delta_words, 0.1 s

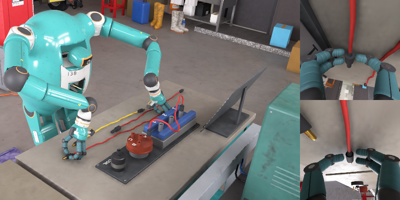R -249 916 1211, -28 91 -29, 72 0 -69, 25, tips 0 -22 129, 12 20 130, -12 20 131. L 161 918 1645, 38 90 20, -72 16 68, 23, tips 0 21 129, 12 -20 130, -12 -20 131. Base. Camera 922, 4 45 89, 100 -10 0

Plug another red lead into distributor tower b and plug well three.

R down 2 tipaway 0 close 6t500502500i500497500m500495500 L down 3 tipaway 0 close 6t500498500i500505500m500505500 B500500500
